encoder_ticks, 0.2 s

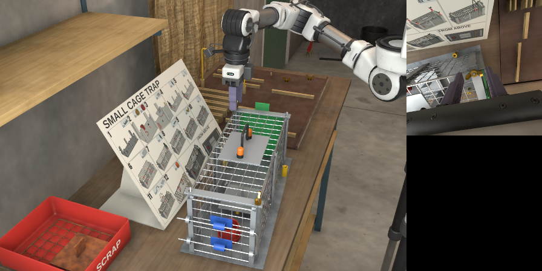R joints 33 105 -74 110 -70 99 -103, 636 186 181, 0 0 -100, 7 -100 0, 43. Torso joints 573. Base. Camera 265 1237 732, 35 -78 -51, -92 -40 -2
2421,3241,1205,3303,1248,3175,878,43,573,0,0,2048

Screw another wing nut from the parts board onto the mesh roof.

2423,3249,1198,3302,1255,3167,851,43,573,0,0,2048
